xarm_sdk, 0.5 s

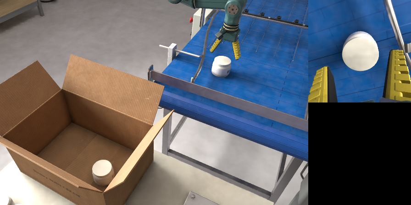R 60 261 331, 0 0 -100, -1 -100 0, 92. Base. Camera 1154 498 1010, -64 -36 -68, -49 87 0
arm.set_servo_cartesian([59.8, 261.4, 331.2, 179.9, 0.1, -0.5])
arm.set_gripper_position(850)
base.move(0.0, 0.0, 0.0)

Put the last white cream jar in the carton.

arm.set_servo_cartesian([59.4, 261.5, 317.3, 179.9, 0.1, -0.5])
base.move(0.1, 0.0, 0.0)
